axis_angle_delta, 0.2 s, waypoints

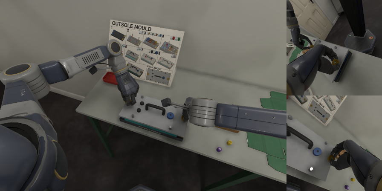R 462 -34 87, 1 0 -100, 100 1 1, 15, tips 14 33 123, 24 63 126, 7 62 125, -10 41 61, -22 40 55. L 459 236 79, 0 0 -100, 56 83 0, 16, tips 20 -32 124, 25 -62 125, 6 -63 125, -10 -42 58, -22 -41 52. Base. Camera 102 27 605, 60 22 -77, 34 -94 0

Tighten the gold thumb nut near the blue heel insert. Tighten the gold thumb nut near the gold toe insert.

right position: -0.1 0.0 -1.2; rotation: -0.41 0.91 0.06 0.4; gripper: 1.3; thumb: 0.1 0.1 0.1; index: 0.0 -0.2 0.0; middle: 0.0 -0.1 0.0; ring: 0.0 -0.1 0.1; little: 0.1 0.0 0.0
left position: 0.2 0.0 -0.4; rotation: 0.09 0.49 -0.87 0.2; gripper: 0.0; thumb: -0.4 -1.0 -0.3; index: -0.2 0.5 -0.1; middle: 0.0 0.6 -0.2; ring: 0.0 -0.1 -0.2; little: 0.0 -0.1 -0.1
base: 0.0 0.0 0.0
